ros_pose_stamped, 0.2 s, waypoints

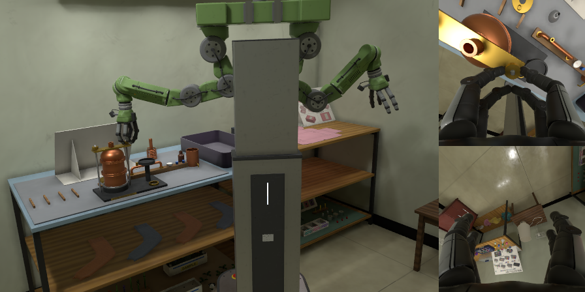R 105 -569 1133, 3 -34 -94, 100 8 0, 126, tips 18 -74 147, 18 74 147, -18 74 147, -18 -74 147. L 102 606 1019, 0 0 -100, 90 -43 0, 21, tips 19 19 147, 18 -18 146, -18 -7 143, -18 6 143. Base. Camera -1645 190 1454, 96 0 -26, -1 -100 -4
right_pose: {position: {x: 0.1052, y: -0.5690, z: 1.1333}, orientation: {x: 0.667, y: 0.725, z: -0.116, w: 0.127}}
right_gripper: {position: 0.1261}
right_thumb: {thumb_x: 0.0184, thumb_y: -0.0739, thumb_z: 0.1466}
right_index: {index_x: 0.0184, index_y: 0.0737, index_z: 0.1467}
right_middle: {middle_x: -0.0184, middle_y: 0.0737, middle_z: 0.1467}
right_ring: {ring_x: -0.0184, ring_y: -0.0737, ring_z: 0.1467}
left_pose: {position: {x: 0.1020, y: 0.6057, z: 1.0195}, orientation: {x: 0.845, y: 0.534, z: 0.001, w: 0.000}}
left_gripper: {position: 0.0213}
left_thumb: {thumb_x: 0.0189, thumb_y: 0.0194, thumb_z: 0.1469}
left_index: {index_x: 0.0184, index_y: -0.0179, index_z: 0.1463}
left_middle: {middle_x: -0.0184, middle_y: -0.0070, middle_z: 0.1430}
left_ring: {ring_x: -0.0184, ring_y: 0.0062, ring_z: 0.1429}
base: {forward: 0.0000, left: 0.0000, turn_left: 0.000}

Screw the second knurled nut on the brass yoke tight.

right_pose: {position: {x: 0.1049, y: -0.5685, z: 1.1336}, orientation: {x: 0.667, y: 0.724, z: -0.116, w: 0.128}}
right_thumb: {thumb_x: 0.0184, thumb_y: -0.0738, thumb_z: 0.1467}
right_index: {index_x: 0.0184, index_y: 0.0736, index_z: 0.1467}
right_middle: {middle_x: -0.0184, middle_y: 0.0736, middle_z: 0.1467}
right_ring: {ring_x: -0.0184, ring_y: -0.0736, ring_z: 0.1467}
left_pose: {position: {x: 0.1015, y: 0.6062, z: 1.0191}, orientation: {x: 0.843, y: 0.537, z: 0.001, w: 0.000}}
left_gripper: {position: 0.0227}
left_thumb: {thumb_x: 0.0188, thumb_y: 0.0200, thumb_z: 0.1467}
left_index: {index_x: 0.0184, index_y: -0.0187, index_z: 0.1461}
left_middle: {middle_x: -0.0184, middle_y: -0.0077, middle_z: 0.1428}
left_ring: {ring_x: -0.0184, ring_y: 0.0069, ring_z: 0.1426}
base: {forward: 0.0001, left: 0.0000, turn_left: 0.000}
